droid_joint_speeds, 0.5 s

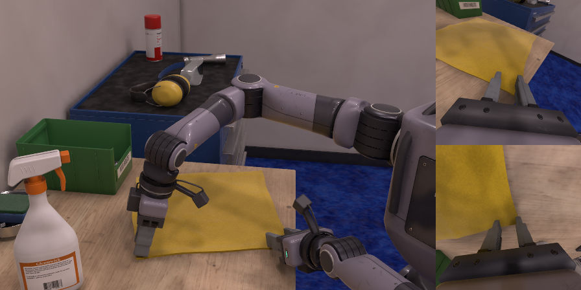R joints 97 75 -100 98 -101 76 -125, 465 -468 23, 23 -12 -97, 51 86 1, 32. L joints 74 -17 -101 83 -108 17 2, 229 -321 21, -19 -88 -42, -97 22 -2, 32. Torso joints 355. Camera 828 255 629, -54 -72 -44, -80 60 1

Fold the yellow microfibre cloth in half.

[0.00, 0.00, 0.01, 0.00, 0.00, 0.01, 0.00, 0.66, 0.01, 0.00, 0.02, 0.02, -0.03, 0.02, 0.02, 0.66, 0.000]
